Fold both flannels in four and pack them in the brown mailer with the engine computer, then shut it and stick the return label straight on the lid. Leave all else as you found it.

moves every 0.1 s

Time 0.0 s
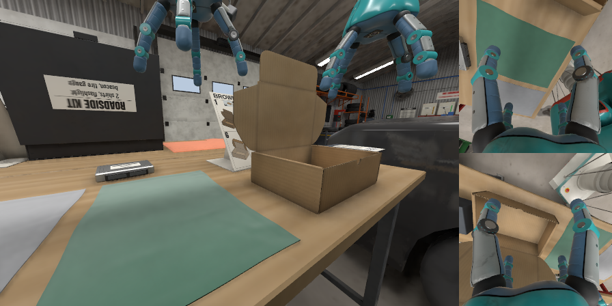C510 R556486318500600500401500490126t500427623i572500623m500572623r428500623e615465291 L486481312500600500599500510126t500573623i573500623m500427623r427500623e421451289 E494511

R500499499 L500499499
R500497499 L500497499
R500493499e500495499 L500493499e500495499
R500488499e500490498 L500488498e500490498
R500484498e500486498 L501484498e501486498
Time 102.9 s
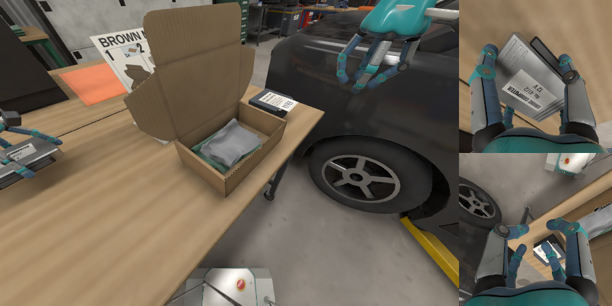C548 R565535328500600500416500554032t500477623i532500624m500523623r469500623e618469280 L379570306500600500580500440108t500556630i575500622m500435625r423500621e358468256 E500548

L545479477e499487497
L545481477500501500500
L546484478500501500500
L548488478
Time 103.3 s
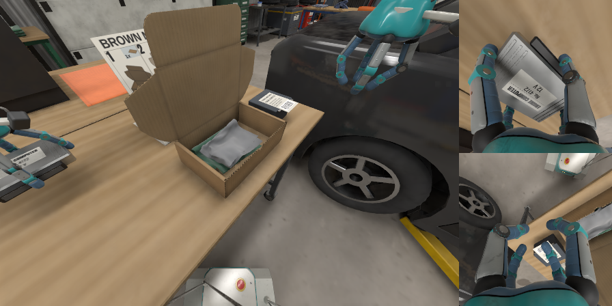C548 R565536328500600500416500554032t500477623i532500624m500523623r469500623e618469280 L398564296499600501579501438108t500556630i576500622m500435625r423500621e358465256 E500548

L549490479500501501500
L549491479
L550491480500501500500e514512524
L551492481501502500500e520513530
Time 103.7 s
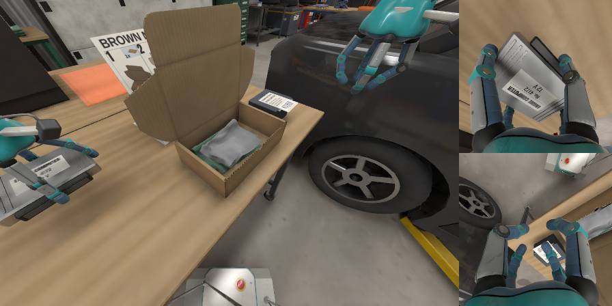C548 R565535328500600500416500554032t500477623i532500624m500523623r469500623e618469280 L420560287498600501578502437108t500556630i576500622m500435625r423500621e363469264 E500548

L552493480
L552493480500501500500
L551492481
L550491486500501500500
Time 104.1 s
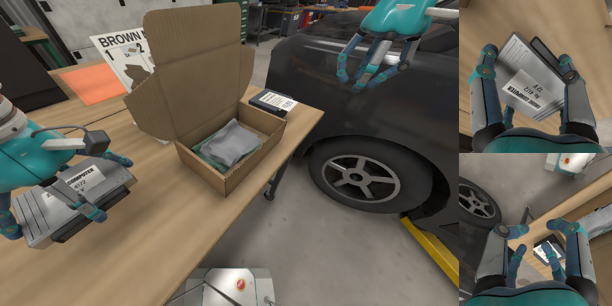C548 R565535328500600500416500554032t500477623i532500624m500523623r469500623e618468280 L442558279498600502577503436108t500556630i576500622m500435625r423500621e376478278 E500548

L549494497
L548496509501501501500
L546498520501502501500
L544499528
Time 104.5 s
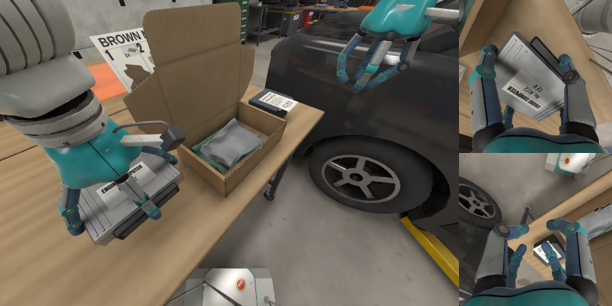C548 R565535328500600500416500554032t500477623i532500624m500523623r469500623e618468280 L463557282497600503575504434108t500556630i576500622m500435625r423500621e396484290 E500548

L542499534500501500500
L540498537501501500500
L537497536501501500500
L534496534501501500500
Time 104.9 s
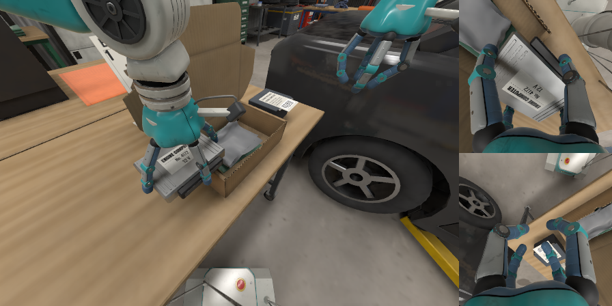C548 R565535328500600500416500554032t500477623i532500624m500523623r469500623e618468280 L481558297496600503574505433108t500556630i576500622m500435625r423500621e413485296 E500548

L530497535
L527497536
L525498536
L525499534
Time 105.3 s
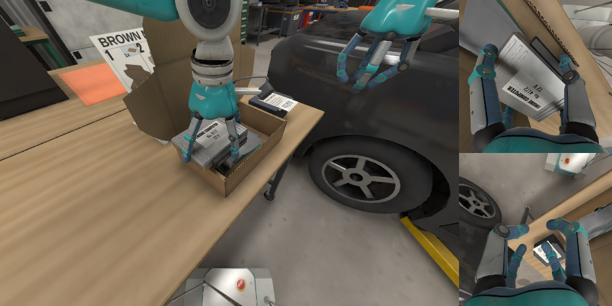C548 R565535328500600500416500554032t500477623i532500624m500523623r469500623e618468280 L493558313496600503574505433108t500556630i576500622m500434625r423500621e427485297 E500548

R500498499 L524503532
L521507528
L514515520
L508522512
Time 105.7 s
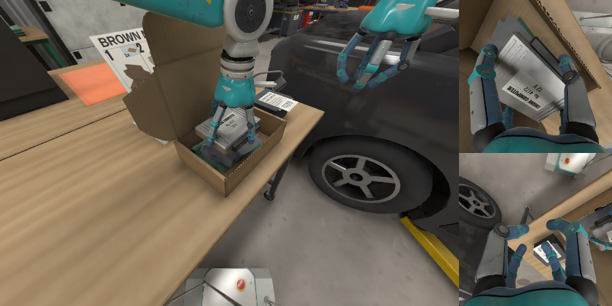C548 R565535328500600500416500554032t500477623i532500624m500523623r469500623e618468280 L502563325496600503574505433108t500555630i576500621m500434625r423500621e441488296 E500548

L501526505
L498525501
L498524500
L500521500
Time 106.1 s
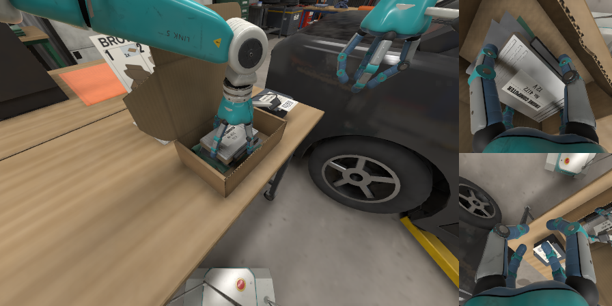C548 R565535328500600500416500554032t500477623i532500624m500523623r469500623e618468280 L502575327496600503574505433108t500555630i576500622m500434625r423500621e445495293 E500548

L501511499
hold
hold
hold
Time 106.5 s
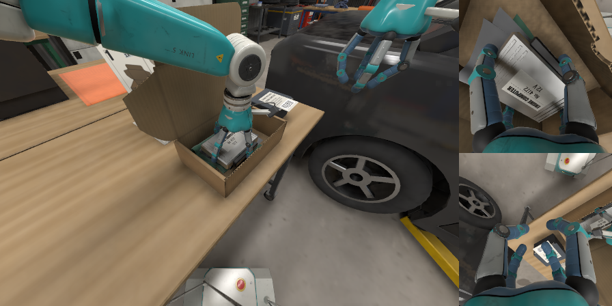C548 R565535328500600500416500554032t500477623i532500624m500523623r469500623e618468280 L503578327496600504574505433108t500555630i576500622m500434625r423500621e447497291 E500548

hold
L500499500
L499501500
L500502499
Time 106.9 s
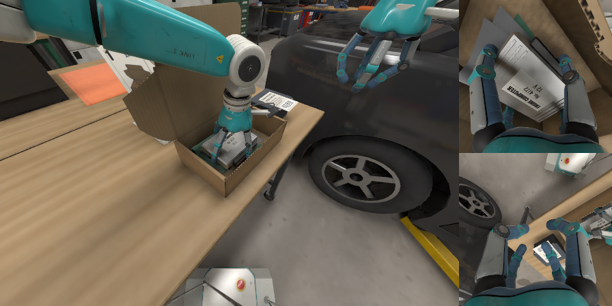C548 R565535328500600500416500554032t500477623i532500624m500523623r469500623e618468280 L502579327496600504574505433108t500555630i576500622m500434625r423500621e447497291 E500548

L500502499
L500503499
L500503500
L500503500
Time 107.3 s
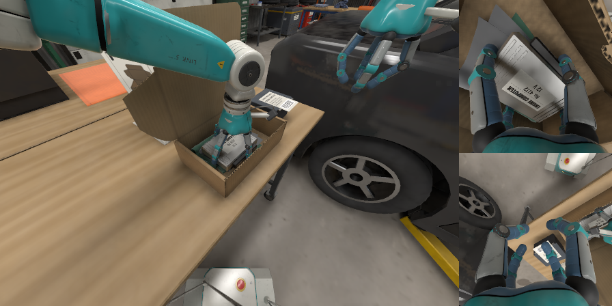C548 R565535328500600500416500554032t500477623i532500624m500523623r469500623e618468280 L503581327496600504574505433108t500555630i576500622m500434625r423500621e448499290 E500548

L500504499
L500496499
hold
hold
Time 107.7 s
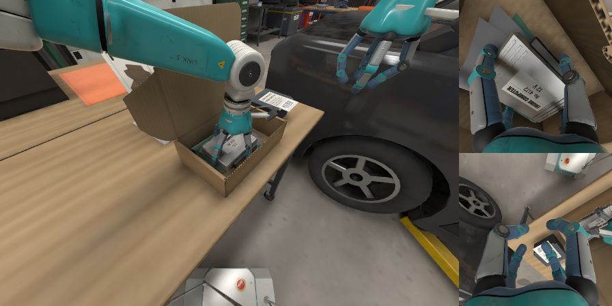C548 R565535328500600500416500554032t500477623i532500624m500523623r469500623e618469280 L503581327496600504574505433108t500555630i576500621m500434625r423500621e448498290 E500548

L500498499
hold
hold
Lt500496500i507500496m500499501r493500496
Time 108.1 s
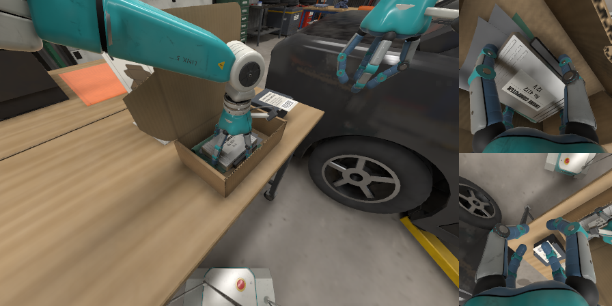C548 R565535328500600500416500554032t500477623i532500624m500523623r469500623e618468280 L503581327496600504574505433108t500555630i576500621m500434625r423500621e448499290 E500548

Lt500508496i513500493m500501501r488500493
Li513500492m500503502r487500492
Li512500492m500503502r489500492
L500500498i503500498m500503502r497500498
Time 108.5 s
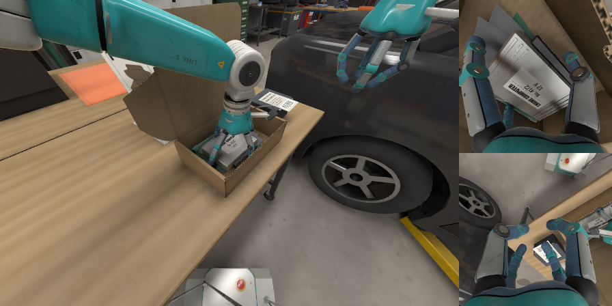C548 R565535328500600500416500554032t500477623i532500624m500523623r469500623e618468280 L503581327496600504574505433116t500563626i589500613m500433626r410500613e448498291 E500548

Li499500501m500500501r501500501
Li497500502m500499499r503500502
Lm500497498r503500502
Lm500495497
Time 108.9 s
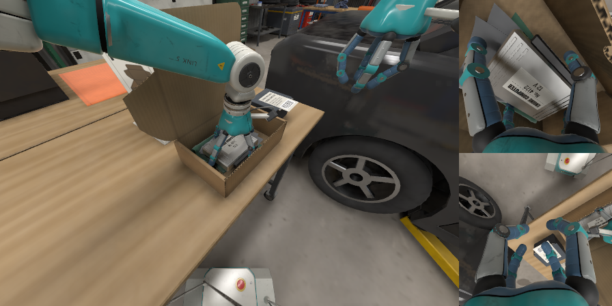C548 R565535328500600500416500554032t500477623i532500624m500523623r469500623e618469280 L503581327496600504574505433119t500563626i587500615m500431625r412500615e448499290 E500548

Lm500496497
Lm500499499
hold
L500496500
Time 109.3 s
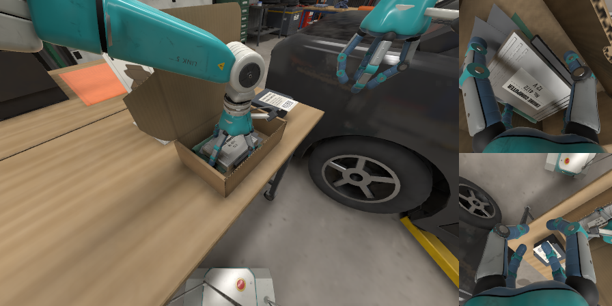C548 R565535328500600500416500554032t500477623i532500624m500523623r469500623e618469280 L503581327496600504574505433121t500563626i587500615m500429623r413500615e448499290 E500548

L500484500
L500471500
L499463500
L499460499500501500500
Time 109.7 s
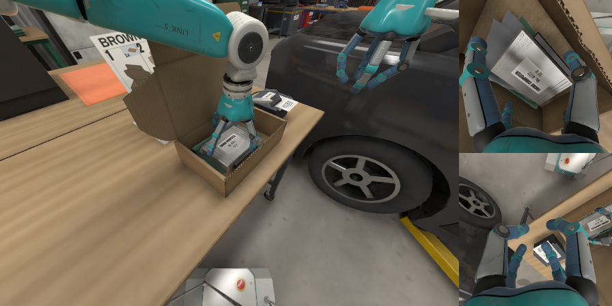C548 R565535328500600500416500554032t500477623i532500624m500523623r469500623e618469280 L503571327496600504574505433121t500563626i587500615m500429623r413500615e444493294 E500548

L498459495500504500500r499500500
L497461490499507500500
L494469482499512500500
L492478475499516500500
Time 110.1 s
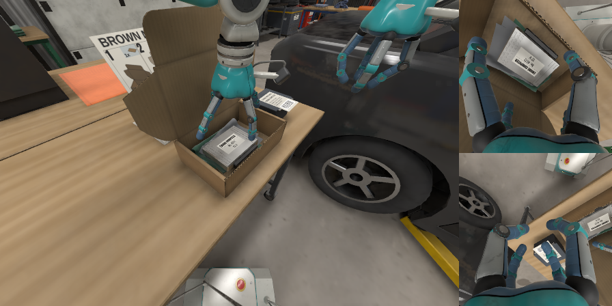C548 R565535328500600500416500554032t500477623i532500624m500523623r469500623e618468280 L500555322497600504564505423121t500563626i587500615m500429623r411500615e437484298 E500548

L492482472498518500500r501500500
L492483472498519500500
L491484472498519499500
L491483472498518499500
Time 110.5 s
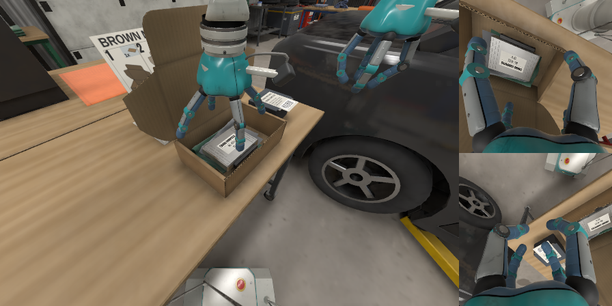C548 R565535328500600500416500554032t500477623i532500624m500523623r469500623e618469280 L497548310499600502540502408121t500563626i587500615m500429623r413500615e428479299 E500548

L491482472499518499500
L492482473499518500500
L494484478498515500500
L495487484498511500500
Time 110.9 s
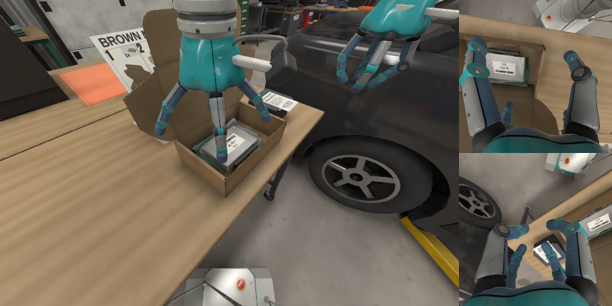C548 R565535328500600500416500554032t500477623i532500624m500523623r469500623e618469280 L493542300500600500516500401121t500563626i587500615m500429623r413500615e423474299 E500548

L497492491499506500500
hold
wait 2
Li499500501r500500501
Lt500503500i496500503m500499500r504500503
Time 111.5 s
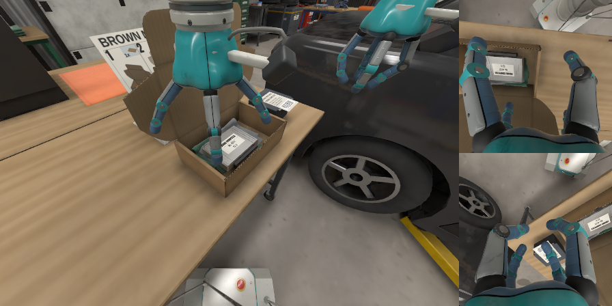C548 R565535328500600500416500554032t500477623i532500624m500523623r469500623e618469280 L493541299500600500513500401121t500563626i587500615m500429623r412500615e422473299 E500548

Lt500506499i491500506r510500506
Lt500508498i488500507m500498500r514500508
Lt500506498i489500506r512500506
Lt500504498
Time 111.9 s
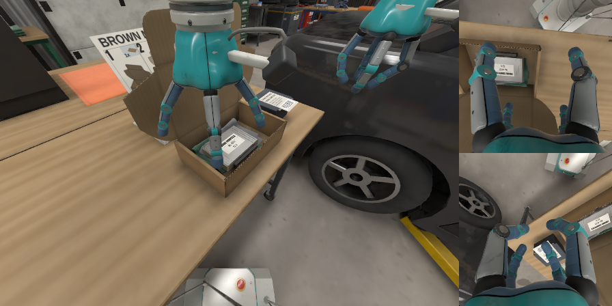C548 R565535328500600500416500554032t500477623i532500624m500523623r469500623e618469280 L493541299500600500513500401126t500571624i577500622m500427623r424500622e422474299 E500548

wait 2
Li499500500
Rt500497501i502500500m500502501r498500500
Rt500485505i512500503m500514504r488500503
Rt500469505i522500503m500528504r477500503
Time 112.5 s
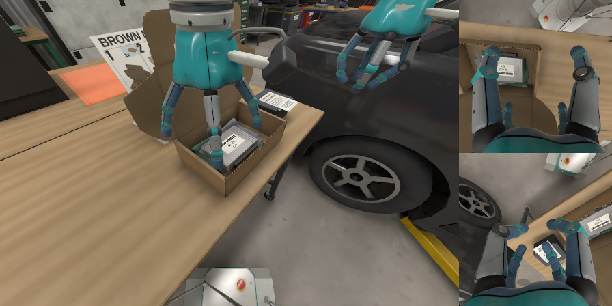C548 R565535328500600500416500554040t500473625i534500624m500526624r466500624e618469280 L493541299500600500513500401126t500573623i572500623m500427623r427500623e422474299 E500548

Rt500460501i534500500m500541500r466500500
Rt500467497i531500497m500534497r469500497
Rt500480495m500525495
Rt500489496
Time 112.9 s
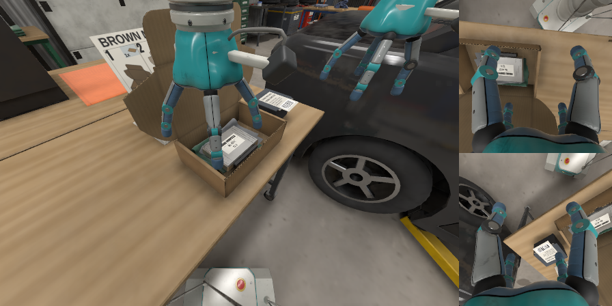C548 R565535328500600500416500554120t500432625i569500624m500566625r431500624e618469280 L493541299500600500513500401126t500573623i573500623m500427623r427500623e422474299 E500548

Rt500494498
hold
B500500502
Rt500501500m500501500 B500500512
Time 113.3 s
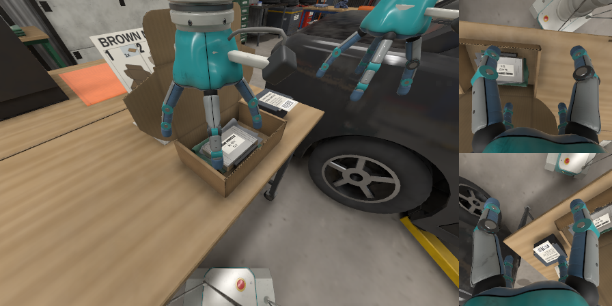C548 R565535328500600500416500554126t500426623i572500623m500572623r428500623e618469280 L493541299500600500513500401126t500573623i573500623m500427623r427500623e422474299 E500548

B500500530
R499498499 B500501547
R498498500 L499499499 B500502557
L499499500 B500504562
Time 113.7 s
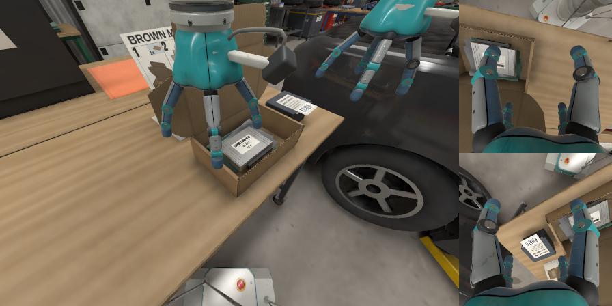C548 R565535328500600500416500554126t500427623i572500623m500573623r428500623e618469280 L493541299500600500513500401126t500573623i573500623m500427623r427500623e422474300 E500548

R499499501 B501506561
B501508552
R500499499 B500510537
B500512520
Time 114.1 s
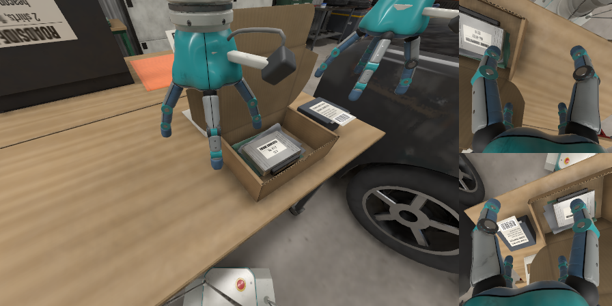C548 R565535328500600500416500554126t500427623i572500623m500573623r428500623e618469280 L493541298500600500513500401126t500573623i573500623m500427623r427500623e422474299 E500548

R502498498
R502498498 L501498498
hold
hold
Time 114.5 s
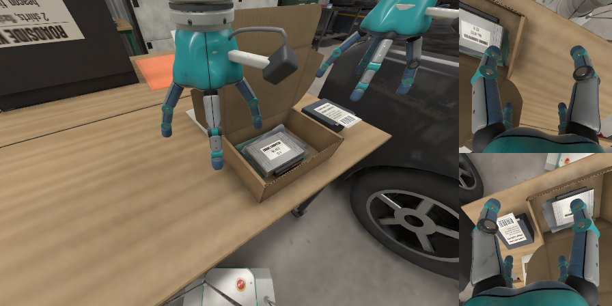C548 R565535328500600500416500554126t500427623i572500623m500573623r428500623e618469280 L493541298500600500513500401126t500573623i573500623m500427623r427500623e422474299 E500548

hold
hold
hold
hold
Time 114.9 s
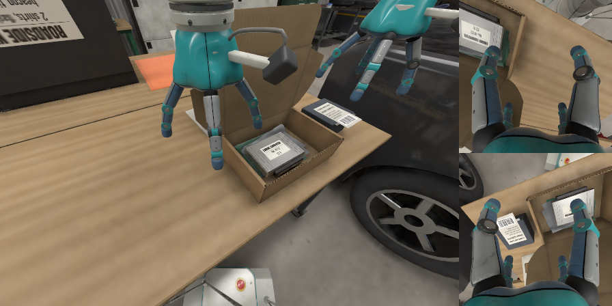C548 R565535328500600500416500554126t500427623i572500623m500573623r428500623e618469280 L493541298500600500513500401126t500573623i573500623m500427623r427500623e422473299 E500548

hold
hold
R501493509500497502500t500509500i492500500m500491500r508500500 L499490502502503499500t500491500i492500500m500509500r509500500 B500500500
R503486520501494505500t500512500i488500500m500487500r512500500 L497480504505506498500t500488500i488500500m500512500r512500500
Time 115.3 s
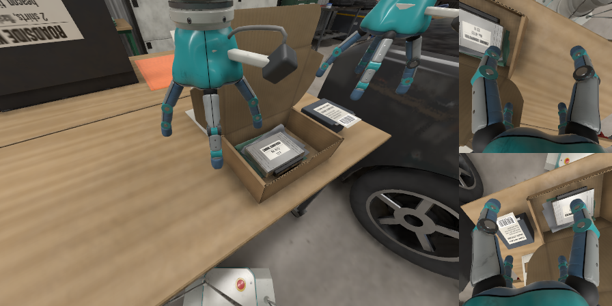C548 R566534330499600500415499553126t500429623i571500624m500571623r430500623e618468280 L493539299501600501511501401126t500571623i571500623m500429624r429500623e421473300 E500548

R506479530501492507500t500511500i489500500m500488500r511500500 L496470509507510498500t500488500i489500500r511500500
R509475534501490509500t500508499i490500499m500489499r511500499 L495464510509512497500t500492499i490500499m500510499r511500499
R509473537501489509500t500506500i490500500m500489500r511500500 L493463509509512497500t500494500i489500500m500510500r511500500
R507475540501489509500t500505500i489500500m500488500r511500500 L491469511509512497500t500495500i489500500m500511500r511500500
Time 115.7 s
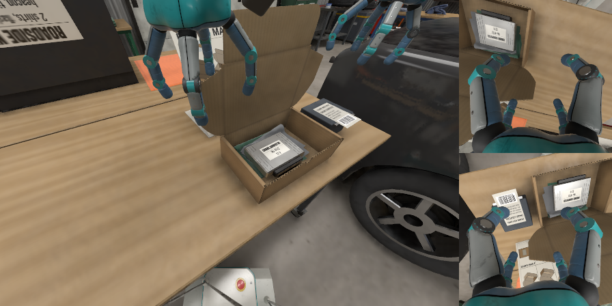C548 R569525345486599500409487540099t500442623i556500623m500555623r445500623e614467283 L491525303506599513495513401100t500557623i556500623m500443623r445500623e416463299 E500548

R500481542502489510500t500506500i488500500m500487500r512500500 L488479518509513497500t500495500i488500500m500511500r512500500
R492487540502489510500t500507500i489500500m500488500r512500500 L485489523509512497500t500494500i489500500m500511500r512500500
R488493531501491507500t500508500i489500500m500488500r512500500 L485495521507509497500t500493500i488500500m500511500r512500500
R488496521501494505500t500508500i488500500m500488500r512500500 L488497515505507498500t500492500i488500500m500512500r512500500
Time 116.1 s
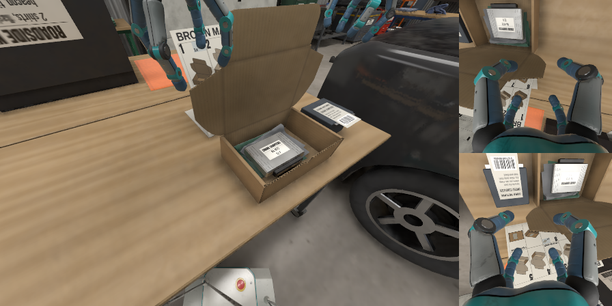C548 R567519360473596498407475526080t500449623i545500623m500543623r456500623e599468292 L486520312513597522481525405084t500552623i545500623m500454623r456500623e406460296 E500548

R494498510t500508500i488500500m500488500r512500500 L494498508503504499500t500491500i488500500m500512500r512500500
Rt500508500i488500500m500489500r512500500 Lt500491500i488500500m500512500r512500500
R501498499t500512500i494500500m500495500r505500500 Lt500488500i494500500m500511500r505500500
Rt500512500i494500500m500495500r505500500 Lt500488500i494500500m500506500r505500500
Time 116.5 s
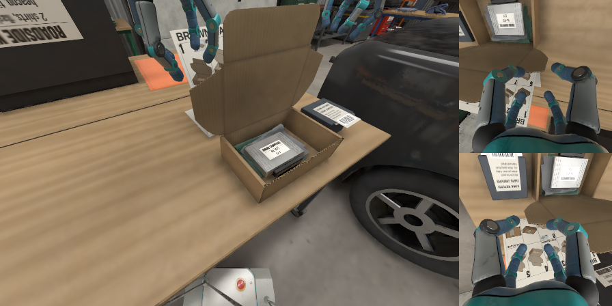C548 R565519364470596498407472523055t500461623i531500624m500529623r470500623e594469294 L484520315515596525477528407056t500539623i530500623m500469624r470500623e404460296 E500548

Rt500512500 Lt500488500m500504500r503500500
Rt500502499i493500498m500494498r507500498 Lt500497499i492500498m500508498r508500498
Rt500505498i488500496m500489496r511500496 Lt500493498i485500495m500515495r515500495
R499502499t500501500i499500500m500499500r501500500 L500502500t500499500i499500500m500501500r501500500
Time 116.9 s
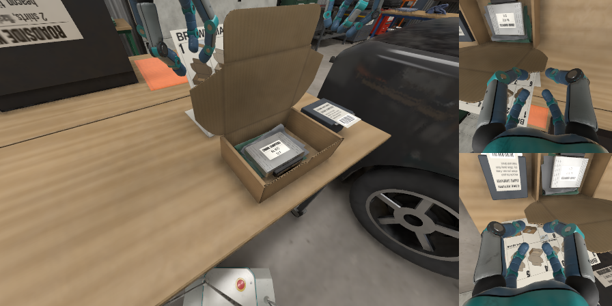C548 R565519364471596498407472523040t500470622i524500622m500523622r477500622e594469294 L484520315515596525477528407038t500529622i522500622m500478622r478500622e404460296 E500548

R495512498t500506499i496500499m500496499r504500499 L501513503t500494499i496500499m500504499r504500499
R492520498t500509498i492500497m500492497r508500497 L503522506t500501501i507500502m500493502r493500502
R491523499t500499500i503500501m500504501r497500501 L504525506t500500501m500494501
R493522499t500498501i506500502r493500502 L504524505
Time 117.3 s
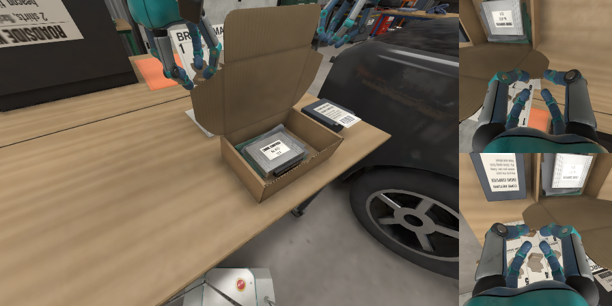C548 R562527364471596498407472523027t500477621i518500620m500518620r482500620e593473294 L485528317515596525477528407037t500527623i523500622m500477622r477500622e406465296 E500548

R494521498m500509503 L503520504i503500501r497500501
R496517498 L502514502
R498508499 L501507501
L501501500
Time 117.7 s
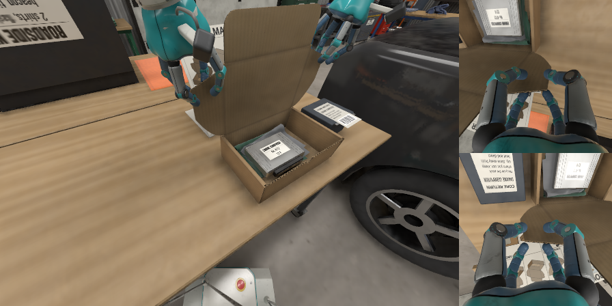C548 R560534364471596498407472523039t500473623i526500623m500526623r474500623e591477294 L486535319515596525477528407040t500527623i526500623m500474623r474500623e407470297 E500548

R500498499i501500500
hold
hold
Rt500502500i498500500m500498500r502500500 Lt500497500i497500500m500502500r502500500
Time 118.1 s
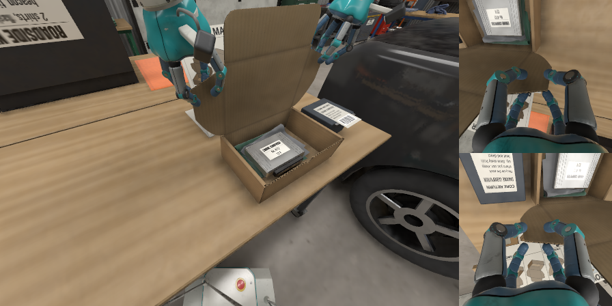C548 R560534364471596498407472523040t500473623i526500623m500526623r473500623e591477294 L486535319515596525477528407040t500527623i526500623m500473623r474500623e407470297 E500548

Rt500504500i495500500m500496500r504500500 Lt500495500i495500500m500504500r505500500
Rm500495500 Lt500495500i495500500
Rt500504500i495500500m500495500r504500500 Lt500495500i495500500m500504500r505500500
Rt500504500i495500500m500495500r504500500 Lt500495500i495500500m500504500r505500500
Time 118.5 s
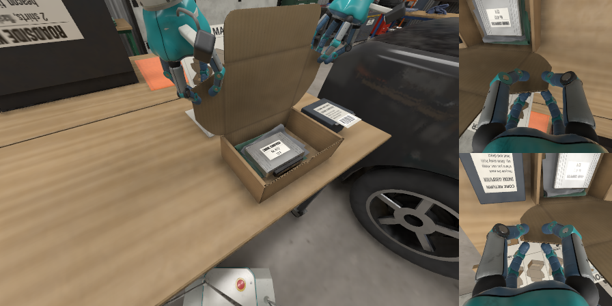C548 R560534364471596498407472523031t500477623i522500623m500522623r477500623e591477294 L486535319515596525477528407031t500521623i521500623m500477623r478500623e407470297 E500548

Rt500504500i495500500m500495500r504500500 Lt500495500i495500500m500504500r505500500
Rt500504500i495500500m500495500r505500500 Lt500495500i495500500m500504500r505500500
Rt500504500i495500500m500495500r505500500 Lt500495500i495500500m500504500r505500500
Rt500504500i495500500m500495500r505500500 Lt500495500i494500500m500504500r505500500
